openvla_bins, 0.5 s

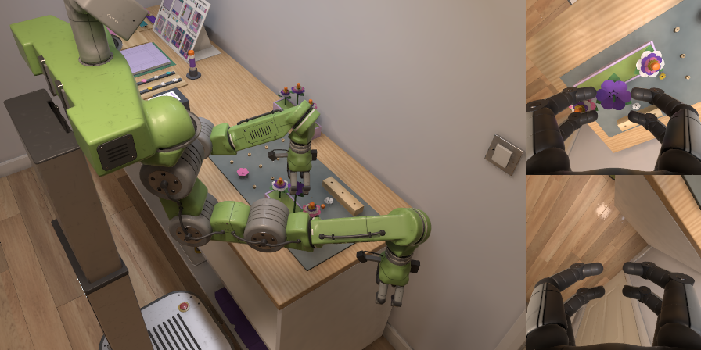R 308 292 1164, 0 72 69, 19 -68 71, 24, tips 19 -20 130, 18 20 131, -18 20 130, -18 -20 130. L 104 30 1403, -1 72 69, -5 -69 72, 42, tips 19 29 131, 18 -29 131, -18 -29 130, -18 29 131. Base. Camera 1180, 0 -72 -69

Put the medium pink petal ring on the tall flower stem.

128 128 128 128 128 128 48 128 128 128 128 128 128 128 128 128 128 128 128 106 93 134 128 136 135 86 128 128 128 128 128 128 128 128 128 128 128 128 128 128 128
